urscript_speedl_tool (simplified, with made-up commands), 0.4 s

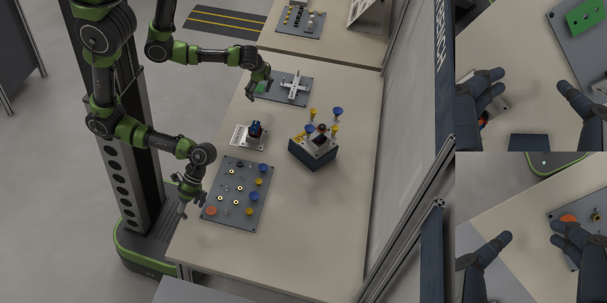R -115 1273 819, -1 100 0, 61 1 79, 52, tips 0 -35 146, 12 34 146, -12 34 147. L 144 1277 1413, 0 100 0, 82 0 57, 71, tips 0 45 145, 12 -43 147, -12 -44 146. Base. Camera 1374, 1 76 65, 100 -1 0

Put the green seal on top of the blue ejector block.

right: speedl(in_tool([-0.043, 0.126, 0.059, 0.01, -0.01, -0.59]), a=5)
right: rq_move(150)
right: set_thumb([0.000, 0.000, 0.000])
right: set_index([0.000, 0.000, 0.000])
right: set_middle([0.000, 0.000, 0.000])
left: speedl(in_tool([0.099, 0.105, 0.032, 0.01, 0.00, -0.71]), a=5)
left: rq_move(110)
left: set_thumb([0.000, 0.000, 0.000])
left: set_index([0.000, 0.000, 0.000])
left: set_middle([0.000, 0.000, 0.000])
set_base([0.000, 0.000, 0.000])
